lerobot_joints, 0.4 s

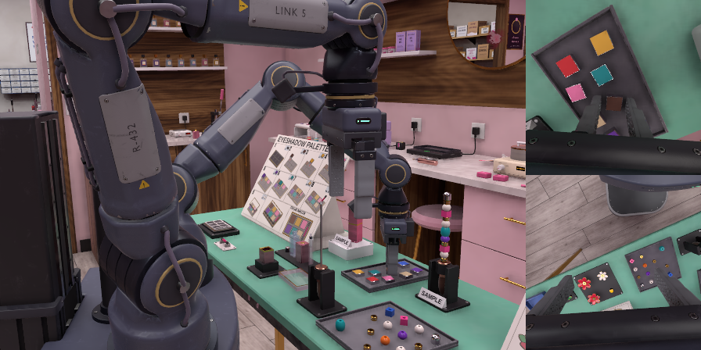R joints -36 -5 -14 105 -20 87 24, 323 -206 293, 0 0 -100, 0 100 0, 110. L joints -1 48 1 83 -26 53 2, 548 196 22, -1 -1 -100, 27 96 -1, 33. Torso joints 530. Base. Camera 134 -828 451, 12 97 -19, 99 -12 -2
{"right_j1.pos": -36.1, "right_j2.pos": -4.9, "right_j3.pos": -14.5, "right_j4.pos": 105.5, "right_j5.pos": -19.9, "right_j6.pos": 87.3, "right_j7.pos": 24.1, "right_grip.pos": 100, "left_j1.pos": -0.9, "left_j2.pos": 48.0, "left_j3.pos": 0.9, "left_j4.pos": 82.9, "left_j5.pos": -25.9, "left_j6.pos": 52.8, "left_j7.pos": 2.4, "left_grip.pos": 30, "t1.pos": 530.0, "forward.pos": 0.0, "left.pos": 0.0, "turn_left.pos": 0.0}

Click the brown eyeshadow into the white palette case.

{"right_j1.pos": -36.1, "right_j2.pos": -4.9, "right_j3.pos": -14.5, "right_j4.pos": 105.5, "right_j5.pos": -19.9, "right_j6.pos": 87.3, "right_j7.pos": 24.1, "right_grip.pos": 100, "left_j1.pos": -0.9, "left_j2.pos": 48.0, "left_j3.pos": 0.9, "left_j4.pos": 82.9, "left_j5.pos": -25.8, "left_j6.pos": 52.9, "left_j7.pos": 2.4, "left_grip.pos": 14, "t1.pos": 530.0, "forward.pos": 0.0, "left.pos": 0.0, "turn_left.pos": 0.0}
